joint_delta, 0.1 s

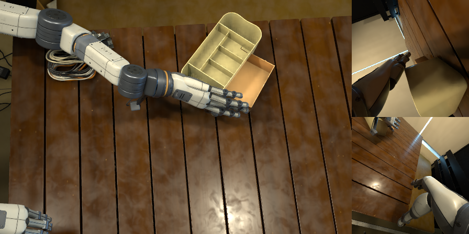R joints 99 26 -73 75 -95 76 -169, 550 -39 131, 0 0 -100, 79 62 0, 96, tips 15 -12 123, 21 106 124, 4 106 125, -13 107 122, -28 104 102. L joints 71 36 -42 50 -2 -58 -22, 653 503 97, 9 93 -37, -99 11 3, 28, tips 56 -104 74, 27 -144 97, 5 -151 106, -18 -145 97, -40 -123 85. Torso joints 433. Camera 879 44 1266, -19 26 -95, 76 65 2

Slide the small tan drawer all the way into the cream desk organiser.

L510551532542610535396501t501500500i501500500m500497496r500499500l500499499
